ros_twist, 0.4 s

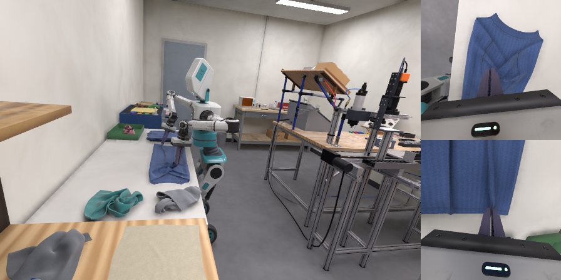R 377 -100 859, 31 0 -95, 95 -1 31, 4. L 265 417 894, 13 2 -99, 91 40 13, 4. Base. Camera 330 1712 1455, -19 -94 -29, -98 18 9

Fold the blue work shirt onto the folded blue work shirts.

right_twist: {linear: {x: -0.010, y: 0.000, z: -0.027}, angular: {x: 0.00, y: -0.06, z: 0.00}}
right_gripper: {position: 0.003}
left_twist: {linear: {x: -0.014, y: 0.000, z: -0.092}, angular: {x: 0.01, y: 0.00, z: 0.14}}
left_gripper: {position: 0.002}
cmd_vel: {linear: {x: 0.000, y: 0.000}, angular: {z: 0.000}}
